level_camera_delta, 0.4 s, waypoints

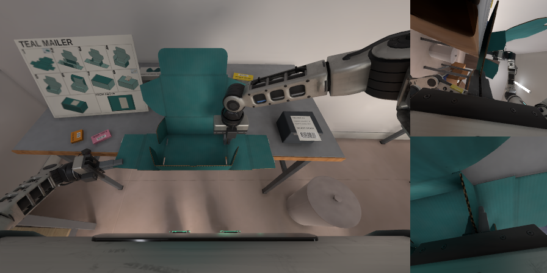R 83 490 309, 0 100 -4, 100 0 2, 2. L -312 510 227, 97 7 24, 7 -100 0, 2. Base. Head 0 56. Camera 520, 0 83 56, 100 0 0

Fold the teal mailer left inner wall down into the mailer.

R500502500495499500498 L502477500500501517499
